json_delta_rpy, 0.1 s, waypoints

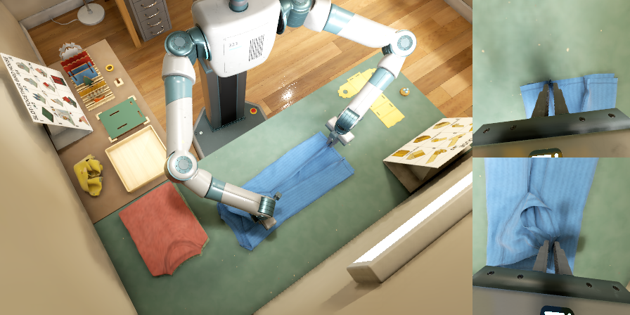R 689 -188 43, 0 0 -100, 98 19 0, 14. L 505 293 31, 0 0 -100, 98 19 0, 11. Base. Camera 859 -393 1452, -32 16 -94, 42 91 1

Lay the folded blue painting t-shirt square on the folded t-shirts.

{"right": {"position": {"x": 4.5, "y": 0.1, "z": -6.0}, "rotation": {"roll": -0.2, "pitch": 0.1, "yaw": 0.0}, "grip": 0.16}, "left": {"position": {"x": 4.5, "y": 0.1, "z": -2.0}, "rotation": {"roll": 0.1, "pitch": -0.2, "yaw": 0.2}, "grip": 0.16}, "base": {"forward": 0.1, "left": -0.3, "turn_left": 0.0}}
